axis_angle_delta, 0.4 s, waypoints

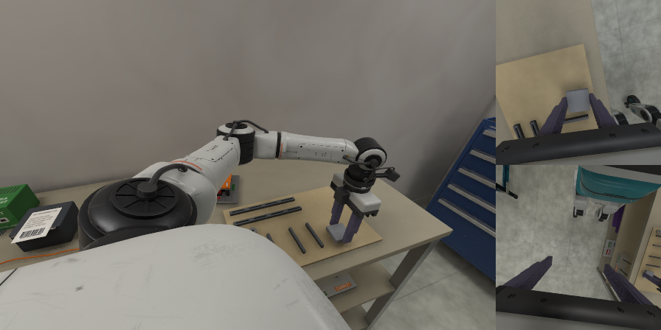R 371 -104 1205, 0 0 -100, 0 100 0, 128. L 499 378 897, 0 0 -100, -12 -99 0, 53. Base. Head 70 33. Camera 101 84 1393, 29 79 -54, 94 -34 0

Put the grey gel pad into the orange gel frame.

right position: 0.0 0.0 0.0
left position: -2.2 3.0 7.4; rotation: 0.13 0.06 -0.99 1.9; gripper: 4.3
base: 0.0 0.0 0.0
head: -0.1 0.0
